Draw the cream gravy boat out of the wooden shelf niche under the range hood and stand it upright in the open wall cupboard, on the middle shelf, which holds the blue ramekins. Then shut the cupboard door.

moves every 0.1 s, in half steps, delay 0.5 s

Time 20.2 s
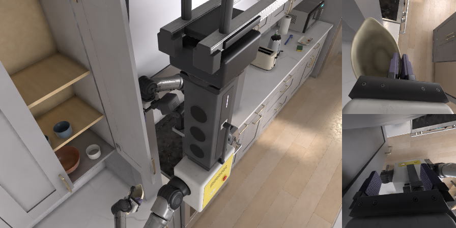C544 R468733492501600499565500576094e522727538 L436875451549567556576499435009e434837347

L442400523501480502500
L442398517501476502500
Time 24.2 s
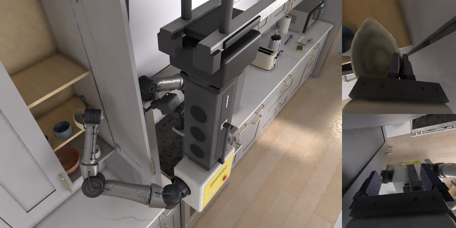C544 R468733492501600499565500576094e522727538 L387742505470567568592501540009e399774424

L465512543
L478514520
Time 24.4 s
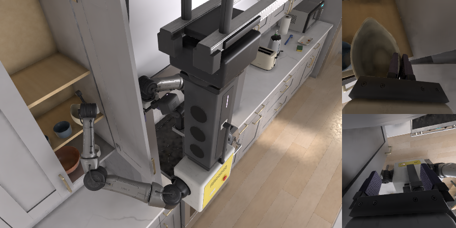C544 R468732492501600499565500576094e522726538 L382742513471567568592500539009e400773428

L487520510
L494520502
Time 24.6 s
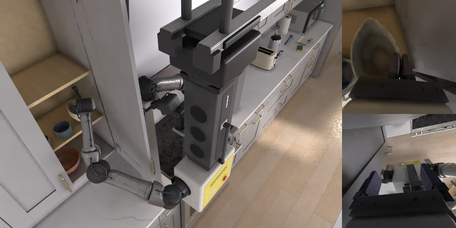C544 R468732492501600499565500576094e522727538 L373742524471567568592500539009e404770440

L498520501
hold
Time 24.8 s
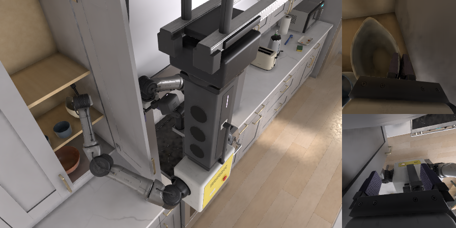C544 R468732492501600499565500576094e522727538 L370744529470567568592500540009e406770446

L500502500
hold
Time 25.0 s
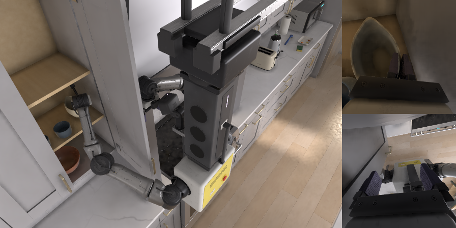C544 R468733492501600499565500576094e522727538 L368746531470567568592500540009e405771446

hold
L500498500
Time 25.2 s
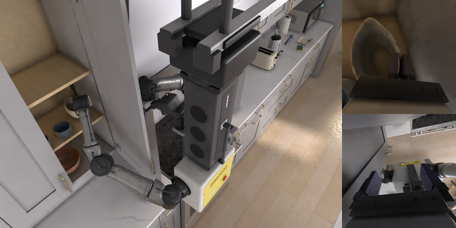C544 R468733492501600499565500576094e522727538 L368748531470567568592500540009e405773445

hold
hold
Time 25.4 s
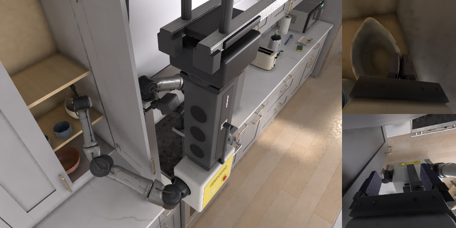C544 R468732492501600499565500576094e522727538 L368748531470566568592501540009e404773445

hold
L500500500500500500531
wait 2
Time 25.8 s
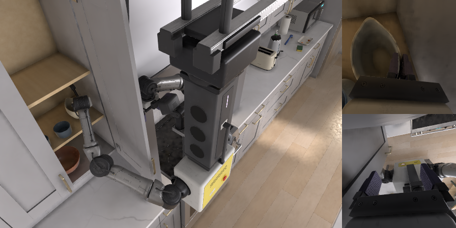C544 R468733492501600499565500576094e522727538 L368748531470567568592501540009e405773446

hold
hold
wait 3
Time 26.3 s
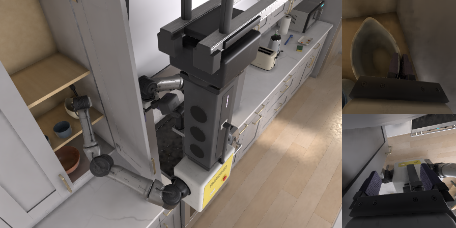C544 R468732492501600499565500576094e522727538 L368748531470567568592500540009e405773446

L502496493
L508482481
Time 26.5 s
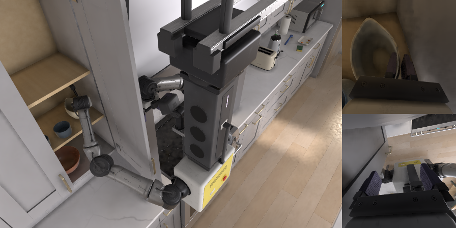C544 R468733492501600499565500576094e522727538 L368748531470567568592500540024e405773446

L512468467
L516460462
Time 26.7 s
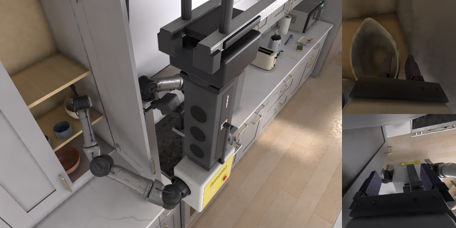C544 R468733492501600499565500576094e522727538 L368748531470567568592500540038e405773446

L518462458
L523470449
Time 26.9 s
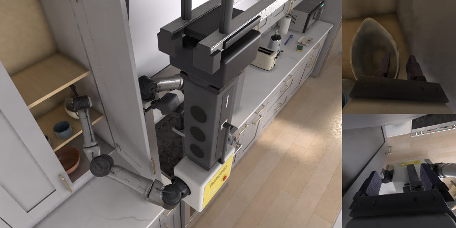C544 R468733492501600499565500576094e522727538 L368748531470567568592501540040e404773445

L529478431
L537486412
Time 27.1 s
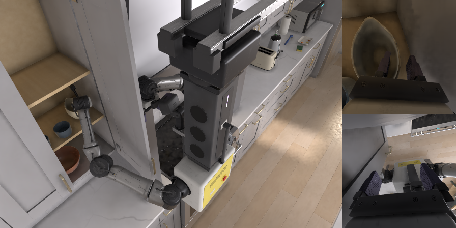C544 R468733492501600499565500576094e522727538 L369747529470567568592500540040e404773444

L543492400
L545496396e484516416
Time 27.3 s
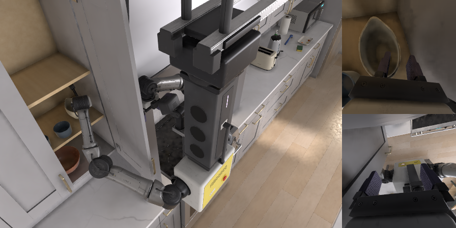C544 R468733492501600499565500576094e522727538 L370743525470567568592500540040e404771442

L543500397500498503500
L539504395501496507500
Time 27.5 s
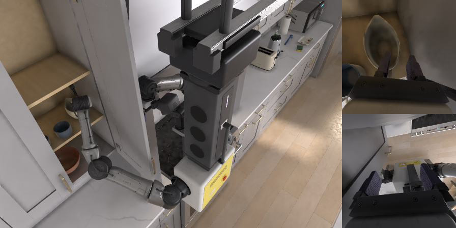C544 R468732492501600499565500576094e522727538 L374739518470567568592501540040e403770436

L538506393500492510460e497516403
L537510392501490512500e503514398
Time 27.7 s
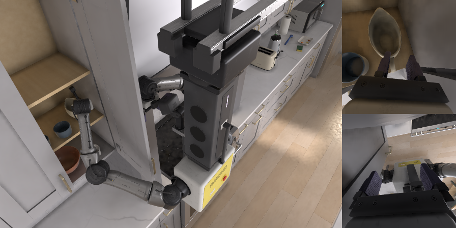C544 R468732492501600499565500576094e522727538 L378737509469566568592501540040e401772428

L535512393502488516500e511514394
L534514391502486519500e520512387
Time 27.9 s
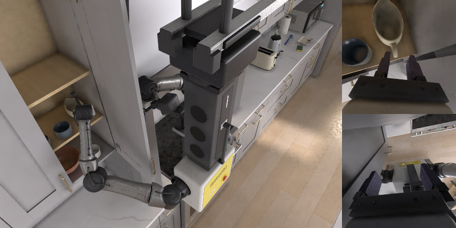C544 R468733492501600499565500576094e522727538 L382737498469566568591501540040e399774419

L533512390502484519500e526514391
L530512390503484520500e529522401
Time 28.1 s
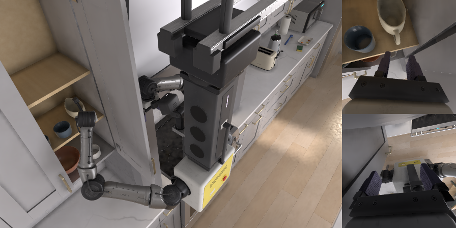C544 R468732492501600499565500576094e522727538 L387738487465565568590504542040e399776409

L528512391503484520500e531528407
L528512391503484520500e536530407
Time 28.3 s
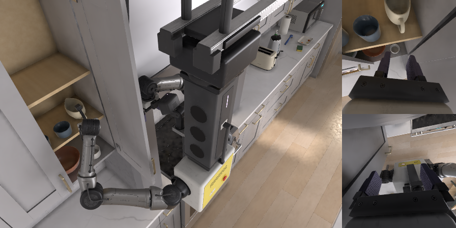C544 R468733492501600499565500576094e522727538 L390739476459562567588508546038e400778398

L530512392503482520500e544532407
L533516390503482520500
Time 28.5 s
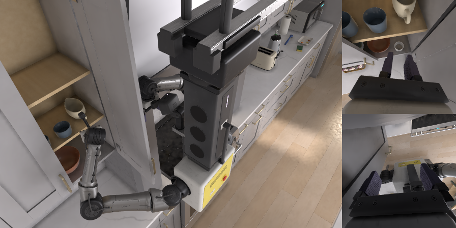C544 R468732492501600499565500576094e522727538 L394740464451558565585514551020e403779387

L534516389503484520500
L532516393503484520500
